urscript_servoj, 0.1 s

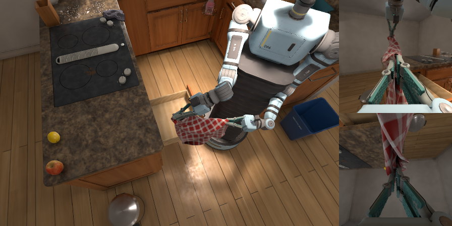R joints 48 -11 85 -49 -92 37, 585 -291 1205, 52 -62 -59, 78 63 3, 3. L joints 6 -11 75 96 -62 74, 434 -58 1062, 46 -87 17, -88 -47 0, 3. Torso joints 503. Camera 923 -159 1970, -39 -20 -90, -45 89 0
servoj([0.8337, -0.1890, 1.4874, -0.8591, -1.6000, 0.6415]) # right
rq_move(249) # right
servoj([0.1014, -0.1837, 1.3111, 1.6684, -1.0847, 1.2963]) # left
rq_move(248) # left
set_torso([0.503])

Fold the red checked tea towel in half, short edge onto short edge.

servoj([0.8276, -0.1873, 1.5050, -0.8580, -1.6063, 0.6318]) # right
rq_move(243) # right
servoj([0.0922, -0.1885, 1.3226, 1.6630, -1.0844, 1.2985]) # left
rq_move(255) # left
